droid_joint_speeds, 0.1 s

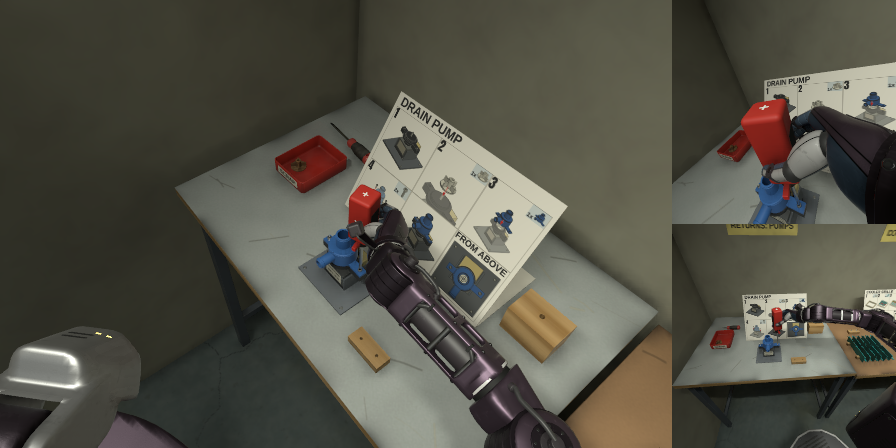R joints 77 32 -76 107 33 -53 119, 577 61 238, 22 79 -57, 97 -24 5, 38, tips 16 14 106, 18 64 106, 4 65 107, -10 67 102, -23 84 88. Torso joints 679. Base. Camera 85 -197 891, 54 35 -77, 54 -84 0

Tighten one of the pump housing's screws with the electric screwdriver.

[0.12, 0.06, -0.04, -0.16, 0.45, 0.36, -0.38, 0.71, 0.000, 0.000, 0.000, 0.000, 0.000, 0.000, 0.000, 0.000, 0.000, 0.000, -0.024, -0.003, 0.000, 0.000, 0.000, 0.000, 0.000, 0.000, 0.00]
